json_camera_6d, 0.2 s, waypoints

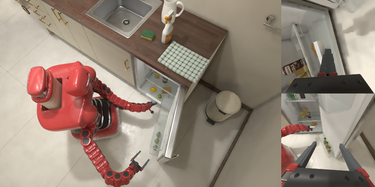R 25 495 1392, 54 -36 76, 73 65 -22, 80. L 171 113 1990, 61 -13 78, -53 68 52, 0. Camera 2059, -4 -39 -92
{"right": {"position": [0.025, 0.495, 1.392], "rotation": [0.411, -0.676, -0.612, 0.731, 0.645, -0.222], "gripper": 0.080}, "left": {"position": [0.171, 0.113, 1.990], "rotation": [0.596, 0.726, -0.343, -0.526, 0.675, 0.517], "gripper": 0.000}}

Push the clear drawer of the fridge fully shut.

{"right": {"position": [0.025, 0.495, 1.392], "rotation": [0.411, -0.676, -0.612, 0.731, 0.645, -0.222], "gripper": 0.080}, "left": {"position": [0.199, 0.075, 2.006], "rotation": [0.560, 0.751, -0.350, -0.516, 0.647, 0.561], "gripper": 0.000}}
